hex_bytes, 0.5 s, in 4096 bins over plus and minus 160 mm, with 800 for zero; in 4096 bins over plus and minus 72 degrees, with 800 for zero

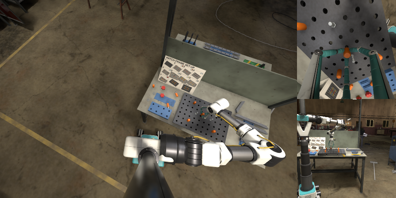R 520 1119 275, -4 100 -1, -100 -4 -9, 17, tips 0 -14 198, 14 9 199, -13 8 199. Base. Camera 2039, -1 93 36, 100 1 0

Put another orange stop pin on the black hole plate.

80E7FB89B7FF7F9800DB18007FC81180080080080C80A7FF800800800
